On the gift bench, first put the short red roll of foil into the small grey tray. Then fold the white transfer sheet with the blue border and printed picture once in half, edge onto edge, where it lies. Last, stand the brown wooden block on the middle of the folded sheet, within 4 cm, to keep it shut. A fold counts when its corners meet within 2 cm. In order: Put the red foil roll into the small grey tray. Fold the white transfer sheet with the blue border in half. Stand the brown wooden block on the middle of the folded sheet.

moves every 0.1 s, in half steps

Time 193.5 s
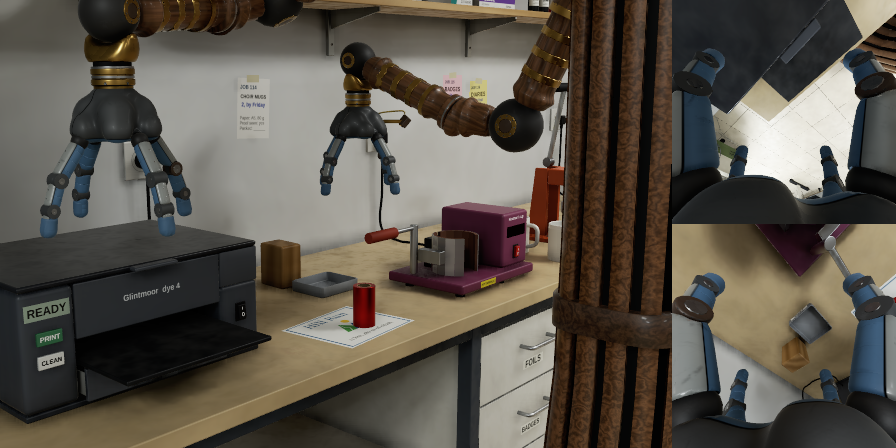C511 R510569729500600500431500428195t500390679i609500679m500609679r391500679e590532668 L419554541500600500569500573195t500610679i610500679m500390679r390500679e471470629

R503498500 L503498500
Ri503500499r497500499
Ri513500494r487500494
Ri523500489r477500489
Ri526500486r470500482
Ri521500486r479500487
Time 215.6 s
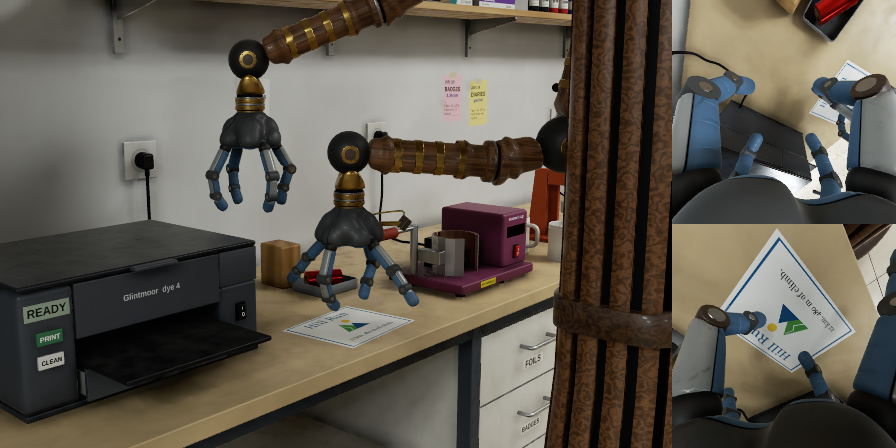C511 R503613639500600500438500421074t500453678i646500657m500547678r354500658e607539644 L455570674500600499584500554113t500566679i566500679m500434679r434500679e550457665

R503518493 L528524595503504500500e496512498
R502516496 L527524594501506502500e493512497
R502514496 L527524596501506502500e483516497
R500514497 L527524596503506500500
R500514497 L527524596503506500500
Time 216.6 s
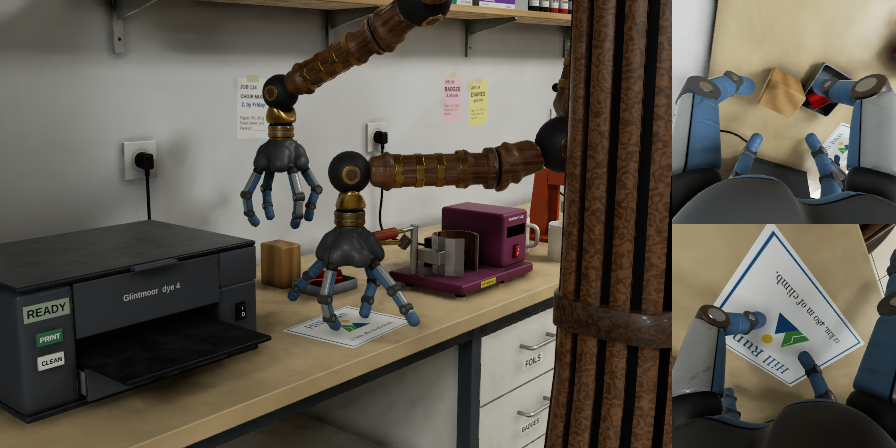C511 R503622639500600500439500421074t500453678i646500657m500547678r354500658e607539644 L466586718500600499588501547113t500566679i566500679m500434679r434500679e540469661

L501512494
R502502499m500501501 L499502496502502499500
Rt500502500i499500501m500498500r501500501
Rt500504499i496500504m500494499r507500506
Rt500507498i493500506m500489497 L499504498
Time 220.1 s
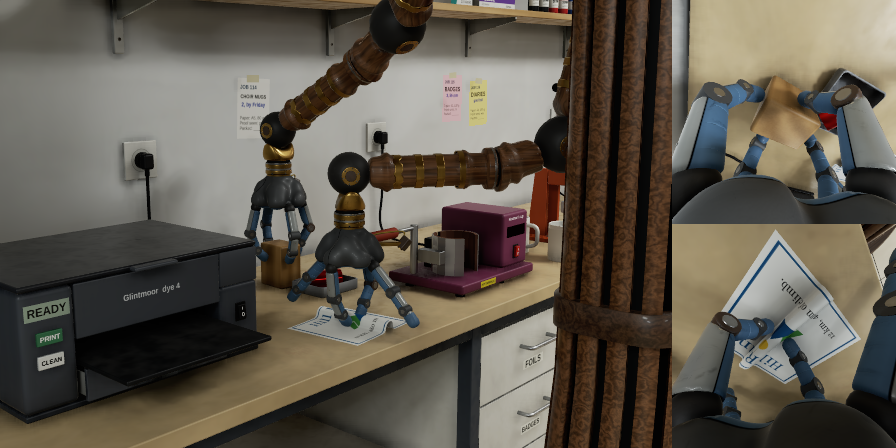C511 R503622639500600501439501421022t500467679i646500658m500509678r354500657e606539644 L465607718500600500589500546059t500540679i549500679m500461680r449500679e528482653

Rm500495502 Lt500484492i474500490m500524488r526500491
Rm500495502 Lt500482492i472500489m500527487r528500490
Rt500502500m499496501
Rt500507497i498500502m499495495r502500502
Rt500512495i493500506m499490491r507500506 Li473499490
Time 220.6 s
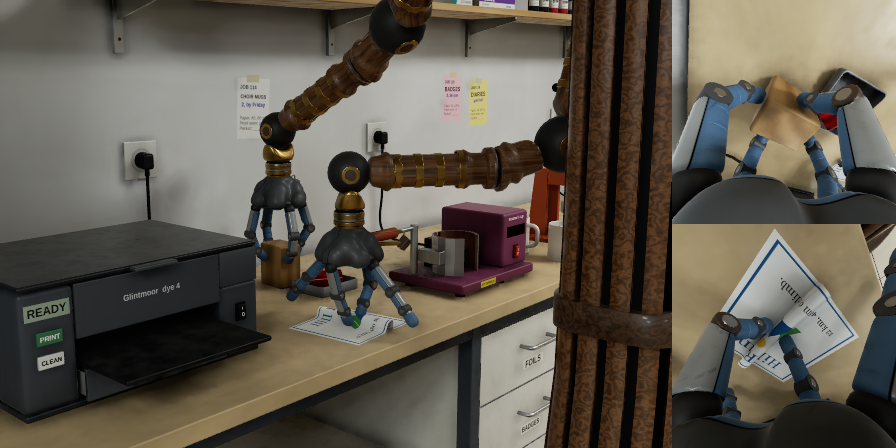C511 R503622638500600500439500421017t500466679i646500658m500502679r354500658e607539644 L464607718500600500589500546056t500538678i547500678m501463679r451499678e527482653

Rt500513495m500487490
Ri492500506r508500506
Ri492500506m500493496r508500506
Ri492500506m500495498r508500506
Ri492500505r508500505
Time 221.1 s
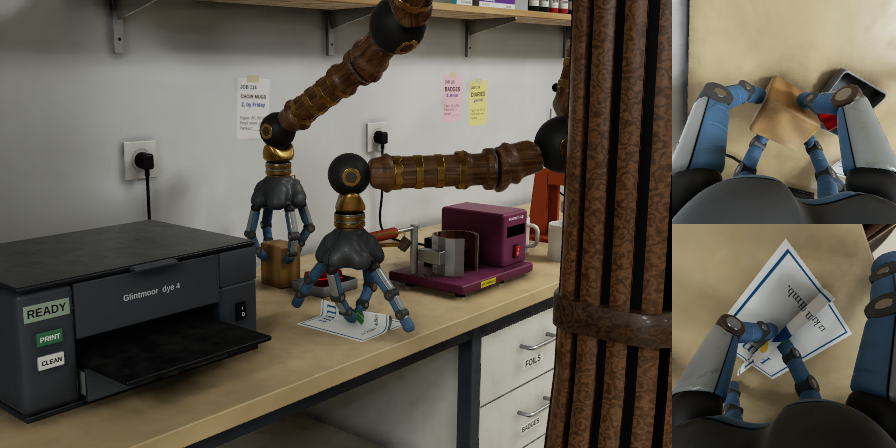C511 R503623639500600500439500421000t500474676i633500668m500494673r366500667e607539644 L464607718500600500589500546056t500538678i547500678m501463679r451499678e528482653

Ri492500505m500495498r508500505 L501494494
Ri492500505r508500505 L500494493
Rt500506497i492500505m500495498r508500505
Ri494500503r507500504 Lm499526488r526502491
Ri497500501r504500502
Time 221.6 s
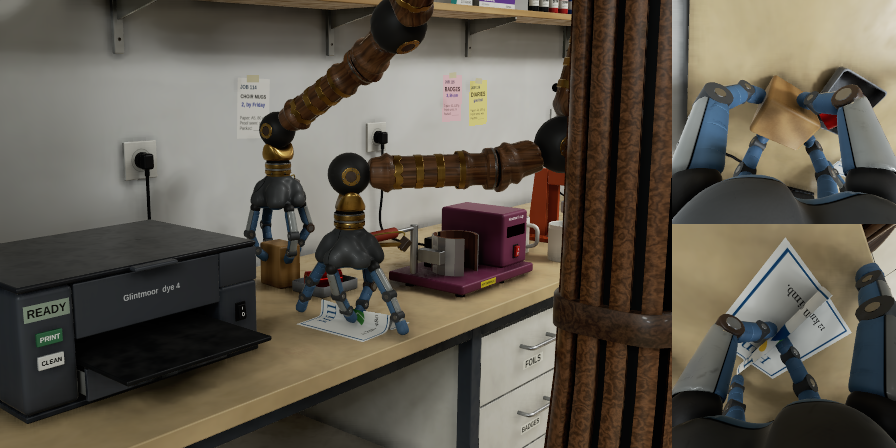C511 R503623639500600500439500421000t500473677i621500675m500492673r378500675e607539644 L464607717500600500589500546056t500538678i547500678m500463679r451500678e528482654

R502502499i498500501
R502490499i497500501r502500500 L500486497e491490504
R503470500r502500501 L500474497
R502442499r503500501 L501456494
R502424496498500501500i498500501r503500501 L502446486
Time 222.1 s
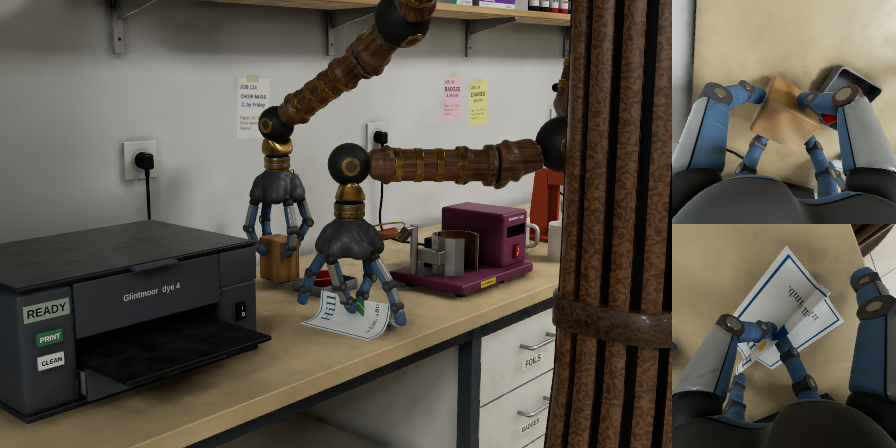C511 R503616639500600500439500421000t500473677i617500676m500492673r382500676e608539644 L464603717500600501589500546056t500539678i547500678m500463679r451500678e532478656

R497426490493500505500 L495452465500502500500
R489442481489500508500 L489466439500506500500e528480515
R484466477480500514500 L484482426497506500500e520486508
R483486476475500520500 L482492422497506500500e512494504
R482498474473500521500 L482498419498506501500e511498502
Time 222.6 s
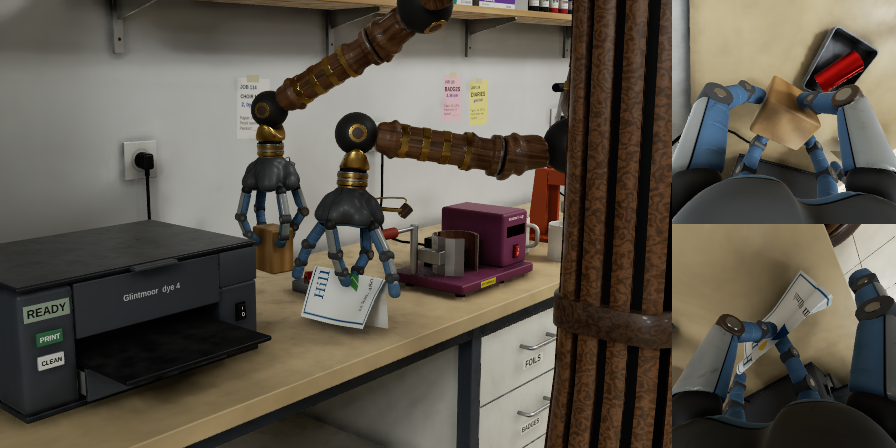C511 R500603634491599489439485422000t500473677i616500677m500492673r385500677e612540644 L461595704500600500591500543056t500539678i547500678m500463679r451500678e542472660

R480500472472500522500 L483496421500506500500e506500501
R481500469472500522500 L483496421500506500500e500502500
R481502469472500522500 L482496419498506501500e497504500
R479504471472500522500 L483496421497506500500e498506497
R479502471472500522500 L483496424499504498500e490508497
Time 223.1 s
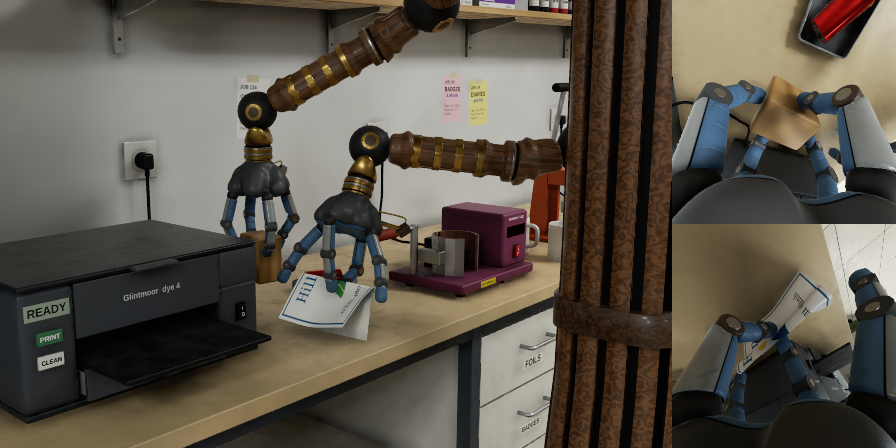C511 R493603625470587462447451431000t500473677i616500677m500492674r385500677e618541644 L456595680500600501593500536056t500539678i547500678m500463679r451500678e545472660

R481502469473500521500 L483496431500504500500e489506498
R483502473475502520500 L487496440498504501500e492502499
R487502482482502515500 L492496457e490506497
R492502489488500511500 L496498471i474498490m499526487e490506497
R497500492492500506500 L500498486
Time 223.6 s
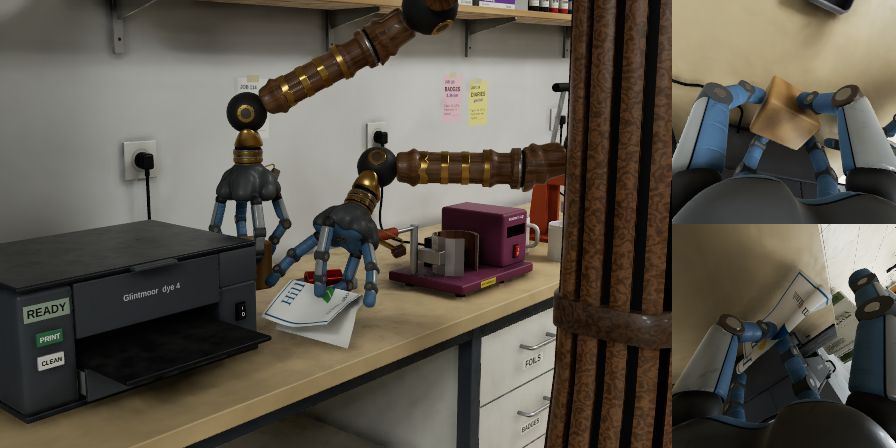C511 R488603619458574447455433442000t500473677i616500677m500492674r385500677e621541644 L452595667500600500594500534056t500539678i547500678m500463679r451500678e544473659

R500500497
R502500499 L502496499
hold
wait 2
R500500497 L502498499
R501500494
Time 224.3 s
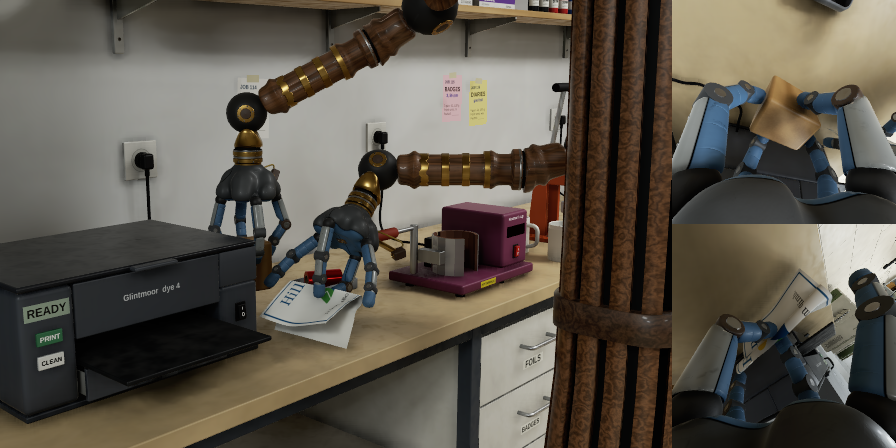C511 R488603618457572445456430444000t500473677i616500677m500492674r385500677e621541644 L452595666500600500594500534056t500539678i547500678m500463678r451500678e544473659

R501500494 L502498499
hold
hold
R507506507
R514516517
